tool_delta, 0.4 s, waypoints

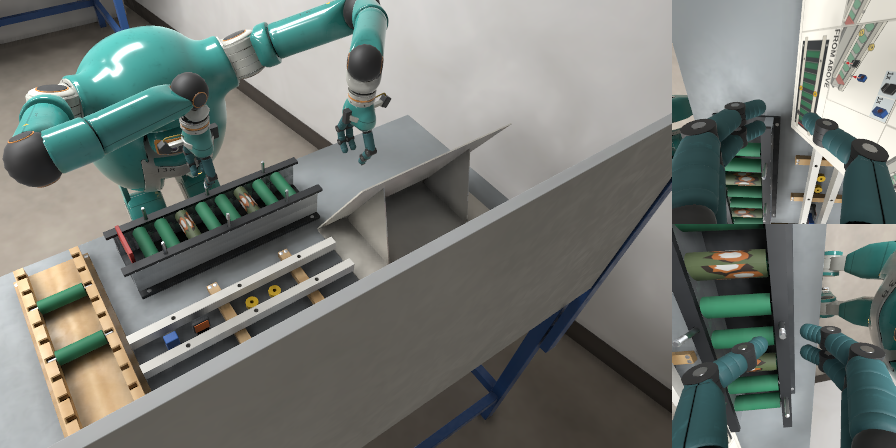R -261 839 876, -3 100 5, -56 -6 83, 31, tips 0 -25 145, 12 24 147, -12 24 146. L 86 801 933, 0 100 1, 56 1 -83, 35, tips 0 27 145, 12 -26 147, -12 -26 147. Base. Camera 984, 4 75 66, 100 -5 0

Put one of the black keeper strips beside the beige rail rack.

R500498535501500500501t500500500i500500500m500500500 L500500500500500500499t500500500i500500500m500500500 B500499500
